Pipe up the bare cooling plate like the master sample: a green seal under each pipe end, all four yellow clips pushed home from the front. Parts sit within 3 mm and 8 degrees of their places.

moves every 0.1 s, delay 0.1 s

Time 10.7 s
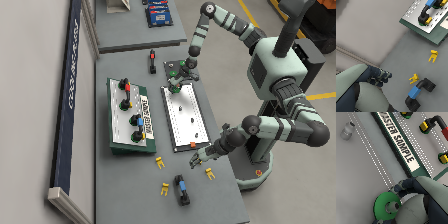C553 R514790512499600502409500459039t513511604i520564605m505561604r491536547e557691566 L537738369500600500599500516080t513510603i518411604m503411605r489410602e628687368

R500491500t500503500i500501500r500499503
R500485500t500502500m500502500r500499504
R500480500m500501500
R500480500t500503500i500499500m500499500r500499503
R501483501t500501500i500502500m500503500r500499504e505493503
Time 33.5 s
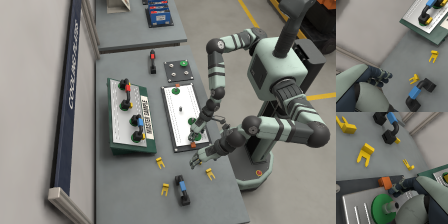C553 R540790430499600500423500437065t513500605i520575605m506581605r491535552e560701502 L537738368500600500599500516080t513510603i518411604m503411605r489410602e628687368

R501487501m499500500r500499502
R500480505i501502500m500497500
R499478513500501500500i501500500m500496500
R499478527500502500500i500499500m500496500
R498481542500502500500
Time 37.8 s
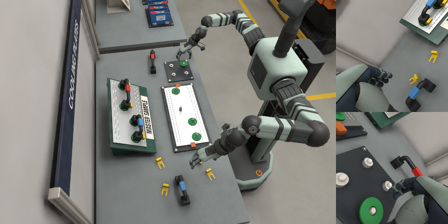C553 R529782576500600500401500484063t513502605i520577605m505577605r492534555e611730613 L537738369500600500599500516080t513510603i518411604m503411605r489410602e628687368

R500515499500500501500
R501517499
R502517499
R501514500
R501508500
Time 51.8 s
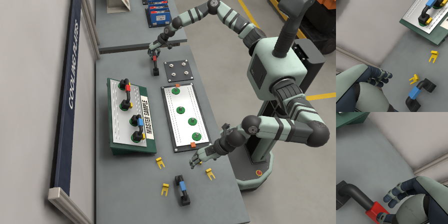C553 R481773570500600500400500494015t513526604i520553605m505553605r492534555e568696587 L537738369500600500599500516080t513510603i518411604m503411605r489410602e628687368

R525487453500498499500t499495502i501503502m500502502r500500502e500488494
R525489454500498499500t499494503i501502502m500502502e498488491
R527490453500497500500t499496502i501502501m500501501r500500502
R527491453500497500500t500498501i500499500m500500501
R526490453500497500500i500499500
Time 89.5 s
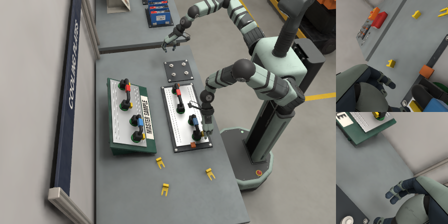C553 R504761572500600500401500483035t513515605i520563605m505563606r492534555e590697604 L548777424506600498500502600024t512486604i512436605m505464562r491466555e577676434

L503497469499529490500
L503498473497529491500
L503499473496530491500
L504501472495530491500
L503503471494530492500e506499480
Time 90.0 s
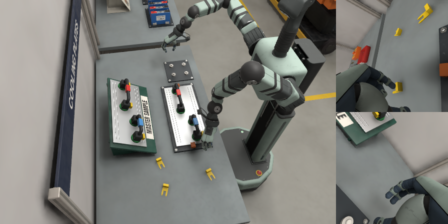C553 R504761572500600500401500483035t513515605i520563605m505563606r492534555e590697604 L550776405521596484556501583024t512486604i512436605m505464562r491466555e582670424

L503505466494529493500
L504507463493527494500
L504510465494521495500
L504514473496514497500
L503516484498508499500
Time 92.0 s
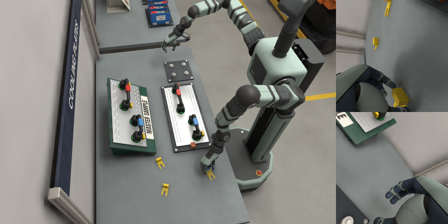C553 R504761572500600500401500483035t513515605i520563605m505563606r492534555e590697604 L551795384519591462589500546024t512486604i512436605m505464562r491466555e577684409

Lt500498500i500502500
Lt500495500i500505500
L501500500t500491500i500509500
Lt500490500i500505500
Lt500496500i500506500
Lt501500500i501502500
Lt501497499i501508499m500500499
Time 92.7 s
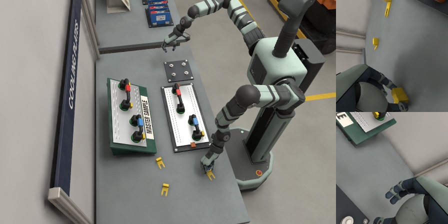C553 R504761572500600500401500483035t513515605i520563605m505563606r492534555e590697604 L551795384519591462589500546013t512479605i512441606m505464562r491466555e577684409

Lt501491498i501511497m500500497r500500498
L501498499t501489497i501512497
L501491500501501500500t501489497m500500497r500500498
L500482502501502500500t501487497i502511497m500500497r500500498
L499470509500505500500r500500498
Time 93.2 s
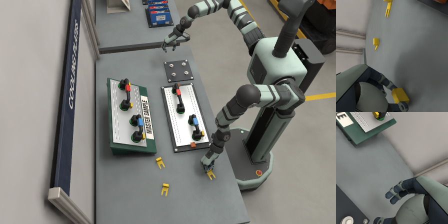C553 R504761572500600500401500483035t513515605i520563605m505563606r492534555e590697604 L551794384519591462589500545012t513479604i512444605m505464559r491466553e578683409

L499462519500508500500i502512497m500500497r500500498
L497461530500512500500e520468513
L493464539500515500500m500500497r500500498e519471515
L490468544500519500500
L488473546500523500500
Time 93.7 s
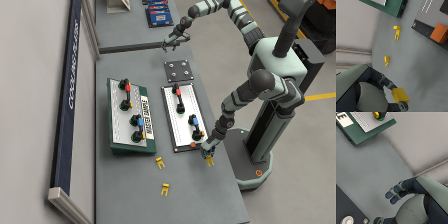C553 R504761572500600500401500483035t513515605i520563605m505563606r492534555e590697604 L548774398511591459597500526012t513478604i513444606m505463555r491466550e590664415

L489478547500528500500m500499498r500499498
L491483545500530500500
L494487543501531500500
L496489542501531500500
L499491542501531500500r500499499
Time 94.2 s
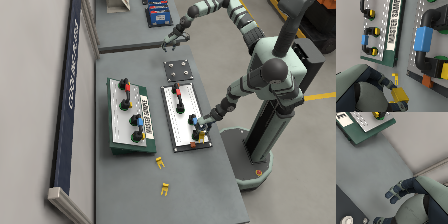C553 R504761572500600500401500483035t513515605i520563605m505563606r492534555e589697604 L543765421491591458598500479012t513478604i513444606m505462553r491465548e598659415

L501492543500531500500
L503494543500531500500e502508479
L505497545501531500500e498511481
L506500548501531500500
L507503552500530501500
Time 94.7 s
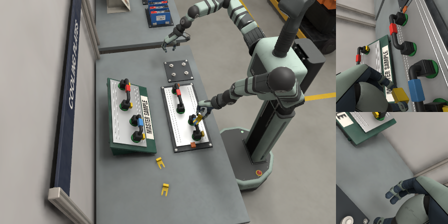C553 R504761572500600500401500483035t513515605i520563605m505563606r492534555e589697604 L543761445471591470571500429012t513478604i513444606m505462553r491464547e600661406

L506509554500528500500
L503516551500524500500
L499525546501521500500
L494532538501516500500
L490536525501512500500
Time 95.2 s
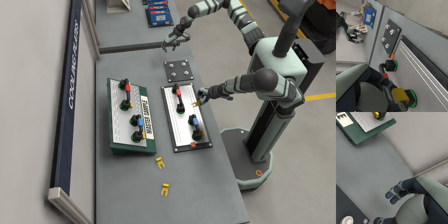C553 R504761572500600500401500483035t513515605i520563605m505563606r492534555e589697604 L544768472460591487530500405012t513478604i513444606m505462553r491464547e587668413

L488535512501509500500
L490529502
L493519497500502501500
L498508498500501501500
hold
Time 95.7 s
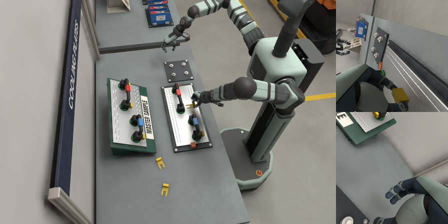C553 R504761572500600500401500483035t513515605i520563605m505563606r492534555e590697604 L538784480458591493517500401012t513478604i513444606m505462553r491464547e575683417

hold
hold
L499499496501501501500
L497499494
L495500494501501501500
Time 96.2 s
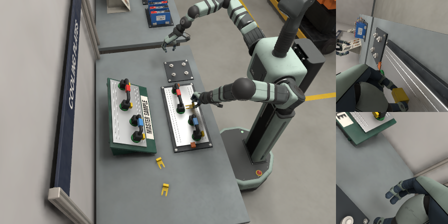C553 R504761572500600500401500483035t513515605i520563605m505563606r492534555e590697604 L538785479458590494516501401012t513478604i513444606m505462553r491464547e575684417

L494499496
L495499497
L496499498
L498499499
hold
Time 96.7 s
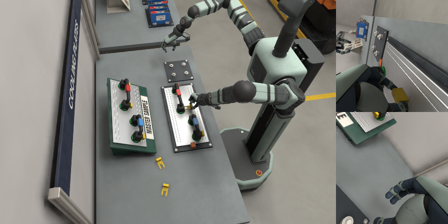C553 R504761572500600500401500483035t513515605i520563605m505563606r492534555e590697604 L535785478457590495515501401012t513478604i513444606m505462553r491464547e575685415

hold
hold
L498500499
L493501498500499502500
L489501497
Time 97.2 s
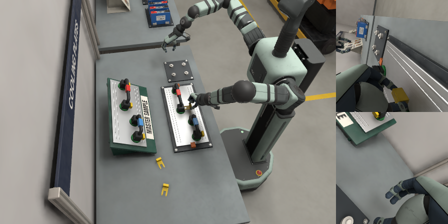C553 R504761572500600500401500483035t513515605i520563605m505563606r492534555e590697604 L533785478457590495515501401012t513478604i513444606m505462553r491464547e575685415

L488501497
L489499497500500501500
L492499498
L496499498
hold
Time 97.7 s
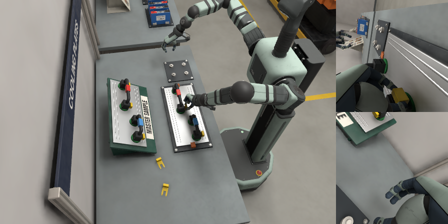C553 R504761572500600500401500483035t513515605i520563605m505563606r492534555e590697604 L527785477455589495516502401012t513478604i513444606m505462553r491464547e574687416

L501499499
hold
Lt500491498i501510497
Lt500497499i500503499
Lt500501500i500499500
hold
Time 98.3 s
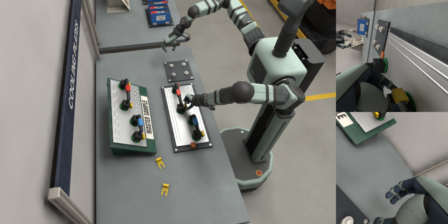C553 R504761572500600500401500483035t513515605i520563605m505563606r492534555e590697604 L527785477455589495516502401013t512479604i512443605m505462553r491464547e574687416

Lt500501500i500499500
Li500499500
Lt500503500i500497500
Lt500506500i500493500m500501503r500501502
Lm500501506r500502505
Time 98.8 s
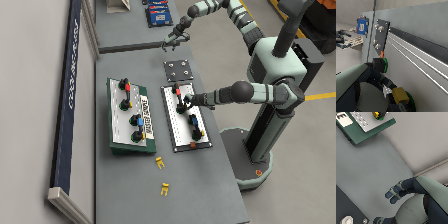C553 R504761572500600500401500483035t513515605i520563605m505563606r492534555e590697604 L527785477455589495516502401019t512483604i512439606m505463553r491464547e574687416

Li500496500m500502506r500502506
Lt500501500m500500505r500501505
Lm500500504r500500504
L501498499m500499503
L502492499
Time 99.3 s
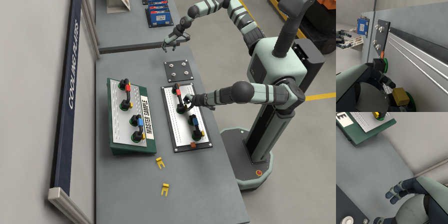C553 R504761572500600500401500483035t513515605i520563605m505563606r492534555e590697604 L527785477455589495516502401023t512486604i512435606m505464561r491466554e574687416

L503484499500499500500e506491496
L501474497500497500500m500500501
L496468494500494500500
L483471487500488500500
L470480481500483499500
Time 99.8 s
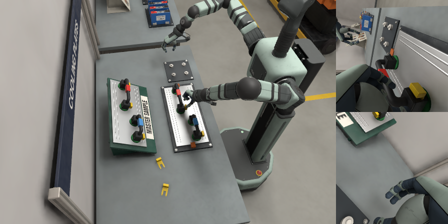C553 R504761572500600500401500483035t513515605i520563605m505563606r492534555e590697604 L524773474456589490525502403024t512486604i512435606m505464562r491466555e579678414

L460491477500478499500
L457501476500477499500
L461508478500482499500
L469510482500488500500
L480511487500493501500
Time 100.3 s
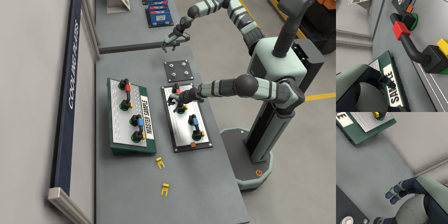C553 R504761572500600500401500483035t513515605i520563605m505563606r492534555e589697604 L505773463463590477554501416024t512486604i512435606m505464562r491466555e576680418

L489509492
L496505496500499501500
hold
L501500499500500500500
hold
hold
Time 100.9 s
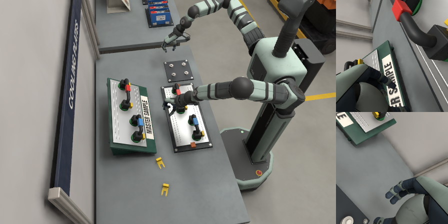C553 R504761572500600500401500483035t513515605i520563605m505563606r492534555e590697604 L500776461464590475558501419024t512486604i512435606m505464562r491466555e574685419

B500501501
B501509509
B502523523
B503538539
B503549550
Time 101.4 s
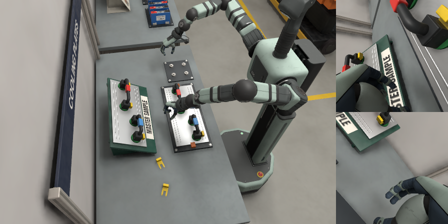C553 R501762561500600499402500479035t513515605i520563605m505563606r492534555e586697598 L502776450465590473562500421024t512486604i512435606m505463562r491466555e576685413

L502500493 B504555557
B504556557
B503549550
B502537538
B502521523
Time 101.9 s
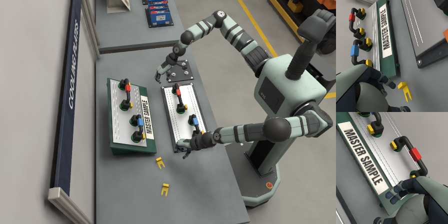C553 R495761501500600501408500460035t513515605i520563605m505563606r492534555e571697558 L517776393471590468576502435024t512486604i512435606m505463562r491466555e596685374

hold
hold
hold
hold
hold
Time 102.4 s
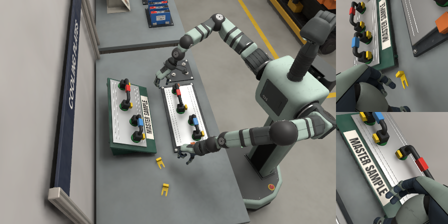C553 R494762497500600500409500458035t513515605i520563605m505563606r492534555e568698550 L519776389472590466577501436024t512486604i512435606m505463562r491466555e601685367

hold
hold
hold
hold
hold
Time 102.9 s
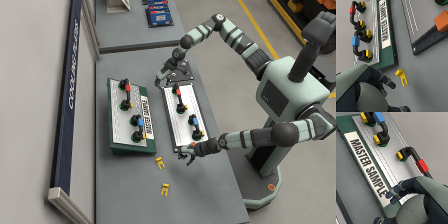C553 R494761496500600500409500458035t513515605i520563605m505563606r492534555e568698549 L519776388472590467577501437024t512486604i512435606m505463562r491466555e601685367

L496499492500499500500
L489499484500496500500
L480500476501489500500
L472501469501481500500
L468503465500476499500
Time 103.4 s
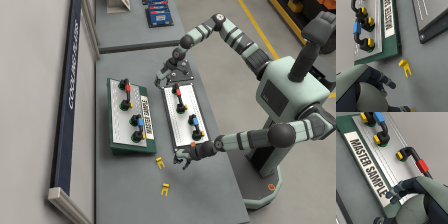C553 R494761496500600500409500458035t513515605i520563605m505563606r492534555e568697549 L513776380476590464584501446024t512486604i512435606m505463562r491466555e599688367

L469506465500474499500
L475511470501479500500
L482514477500487500500
L491515486
L498514495500498501500
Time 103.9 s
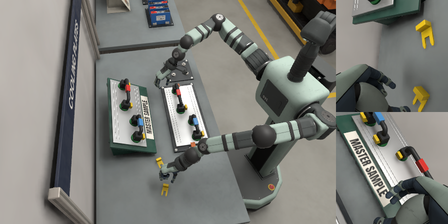C553 R494761496500600500409500458035t513515605i520563605m505563606r492534555e568697549 L498783365491591459597499478024t512486604i512435606m505463562r491466555e590705376

L501509500
hold
L502499500
hold
L502500499
L502505500
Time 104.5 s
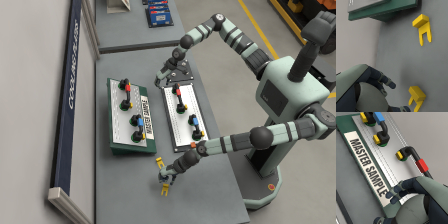C553 R494761496500600500409500458035t513515605i520563605m505563606r492534555e568698549 L498785365491591459598500478024t512486604i512435606m505463562r491466555e589707377

L502510501
L502514501
L502516501
L503516500
L502513500
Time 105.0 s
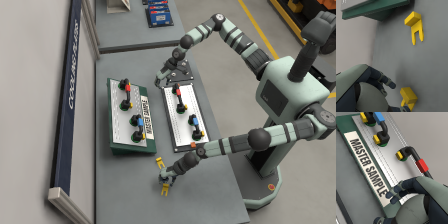C553 R494761496500600500409500458035t513515605i520563605m505563606r492534555e568697549 L498791365491591459598500478024t512486604i512435606m505464562r491466555e589711377

L502507500
hold
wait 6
Lt500496500i500504500
Lt500493500i500508500
Lt500490500i500508500
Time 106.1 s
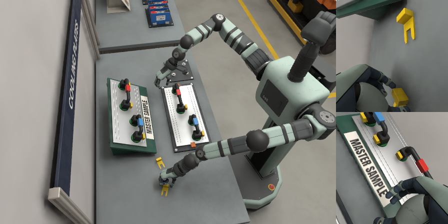C553 R494761496500600500409500458035t513515605i520563605m505563606r492534555e568697549 L498795365491591459598500478023t512485604i512436606m505464562r491466555e588714378

Lt500496500i500507500
Lt500496500i500506500
Lt501498499i501506498
Lt501493498i501509497m500500498r500500498
Lt501488497i502512496m500500497
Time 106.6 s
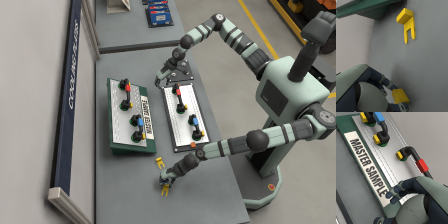C553 R494761496500600500409500458035t513515605i520563605m505563606r492534555e568697549 L498795365491591459598500478013t512480605i513444606m506463562r491466555e588714378

L502495500i502510497r500500497
L503487500m500500497
L507475505500502500500t501488497i501510497m500500497r500500498
L513464514500504500500r500500498e508464492
L519459524500506500500e511457493
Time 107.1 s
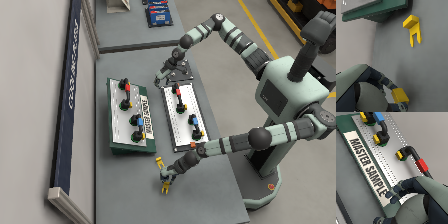C553 R494761496500600500409500458035t513515605i520563605m505563606r492534555e568698549 L501785368489591459597500476012t513479604i513444605m506463557r491466551e590704375

L525462533500508500500m500500497r500500498e514457495
L530467539500510500500
L532473541500512499500i502511497r500499498
L533479542500514499500m500500498r500499498
L533483543500517500500
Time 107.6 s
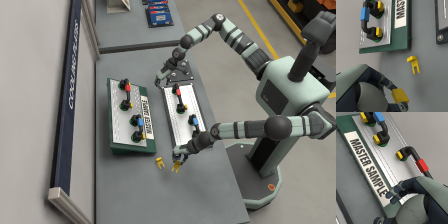C553 R494761496500600500409500458035t513515605i520563605m505563606r492534555e568697549 L516769388482591462590500457012t513479604i513444605m506463554r491465549e599682374

L534485544500519500500
L535486545501521499500m500499499r500499499
L535487544501522499500e513485497
L536489544500523500500e512489496
L536492545500524500500e508491500
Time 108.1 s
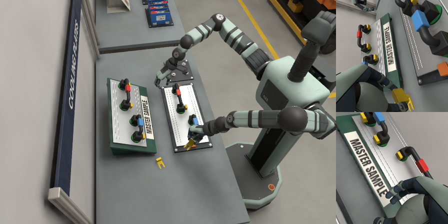C553 R494761496500600500409500458035t513515605i520563605m505563606r492534555e568697549 L533762412468590472567500426013t513479604i513444605m506462553r491464547e607672373

L534495547500523500500
L532498548501521500500
L532502549501519499500
L531506548500517499500
L530510547500515500500
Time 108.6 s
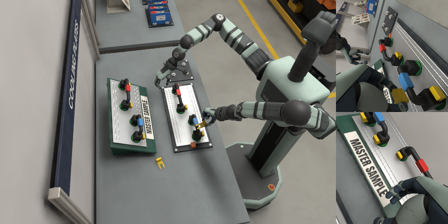C553 R494761496500600500409500458035t513515605i520563605m505563606r492534555e568697549 L549762435461591484538500407013t513479604i513444605m506462553r491464547e608669377

L527517546501513500500
L520525542501510500500
L509533534500508500500
L498537521500506500500e475534515
L492534509
